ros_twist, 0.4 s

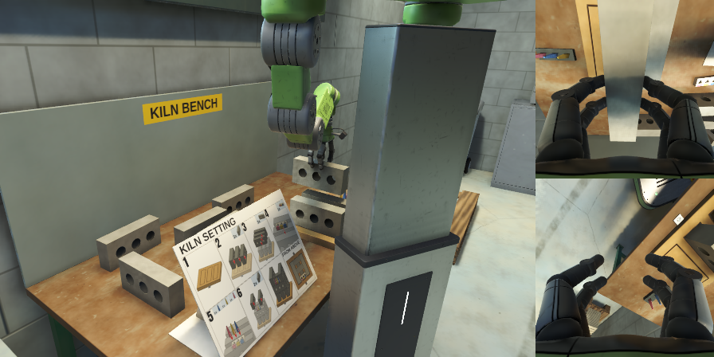R 274 -412 210, 0 0 -100, 31 95 0, 57, tips 19 -36 146, 18 37 146, -18 36 147, -18 -37 146. L 436 -134 256, -1 1 -100, -52 85 2, 43, tips 18 28 146, 18 -31 146, -18 -31 146, -18 28 146. Base. Camera -662 583 681, 85 -39 -35, -40 -91 3

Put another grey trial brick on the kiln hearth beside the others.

right_twist: {linear: {x: 0.000, y: 0.000, z: 0.000}, angular: {x: 0.01, y: 0.00, z: 0.00}}
right_gripper: {position: 0.057}
right_thumb: {thumb_x: 0.000, thumb_y: 0.000, thumb_z: 0.000}
right_index: {index_x: 0.000, index_y: 0.000, index_z: 0.000}
right_middle: {middle_x: 0.000, middle_y: 0.000, middle_z: 0.000}
right_ring: {ring_x: 0.000, ring_y: 0.000, ring_z: 0.000}
left_twist: {linear: {x: 0.012, y: -0.183, z: -0.076}, angular: {x: 0.01, y: 0.00, z: 0.00}}
left_gripper: {position: 0.028}
left_thumb: {thumb_x: 0.000, thumb_y: 0.000, thumb_z: 0.000}
left_index: {index_x: 0.000, index_y: 0.000, index_z: 0.000}
left_middle: {middle_x: 0.000, middle_y: 0.000, middle_z: 0.000}
left_ring: {ring_x: 0.000, ring_y: 0.000, ring_z: 0.000}
cmd_vel: {linear: {x: 0.000, y: 0.000}, angular: {z: 0.000}}
